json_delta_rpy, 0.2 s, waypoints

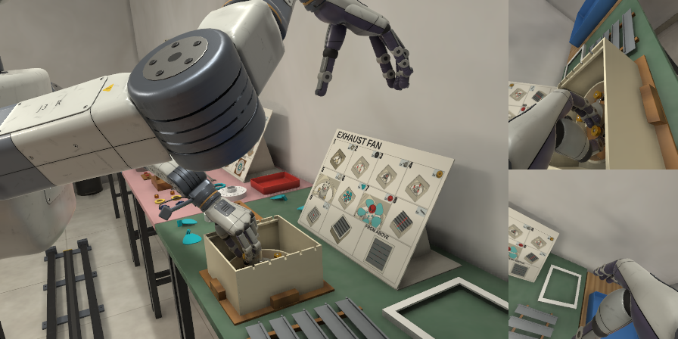R 621 -122 1261, 0 0 -100, 100 0 0, 96, tips 15 -12 123, 21 106 124, 4 106 125, -13 107 122, -28 104 102. L 451 151 863, 28 8 -96, -61 78 -11, 21, tips 15 -29 124, 24 -65 125, 7 -64 125, -10 -40 66, -21 -39 60. Base. Camera 353 -762 1346, 14 95 -29, 98 -17 -8

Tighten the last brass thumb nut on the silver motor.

{"right": {"position": {"x": 1.1, "y": -0.2, "z": -1.1}, "thumb": {"thumb_x": -0.1, "thumb_y": 0.0, "thumb_z": 0.0}}, "left": {"position": {"x": 2.3, "y": -0.1, "z": 0.8}, "rotation": {"roll": -1.2, "pitch": -2.8, "yaw": 16.5}, "grip": 0.23, "thumb": {"thumb_x": -0.1, "thumb_y": -0.1, "thumb_z": 0.0}, "index": {"index_x": -0.3, "index_y": 0.2, "index_z": 0.0}, "middle": {"middle_x": -0.3, "middle_y": -0.9, "middle_z": 0.2}, "ring": {"ring_x": 0.0, "ring_y": -0.1, "ring_z": 0.0}, "little": {"little_x": 0.2, "little_y": 0.1, "little_z": 0.0}}, "base": {"forward": -0.1, "left": 0.4, "turn_left": 0.0}}
